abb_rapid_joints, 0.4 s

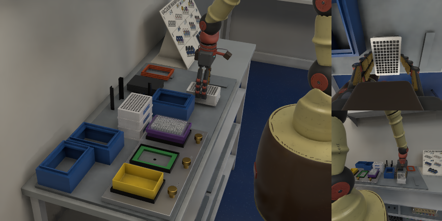R joints 45 12 37 98 1 33 -32, 388 -357 924, 1 0 -100, -25 -97 0, 81. Torso joints 262. Base. Camera 443 1133 1752, 5 -84 -53, -100 -8 3
MoveAbsJ [45.2,11.8,36.8,98.5,0.7,32.5,-31.6], vmax, fine, tool0;
g_MoveTo 81.2;
Set_torso [261.8];
Set_base [0.0,0.0,0.0];

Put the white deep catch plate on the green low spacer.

MoveAbsJ [45.2,10.4,36.0,98.9,0.6,34.4,-31.5], vmax, fine, tool0;
g_MoveTo 75.4;
Set_base [0.0,0.1,0.0];
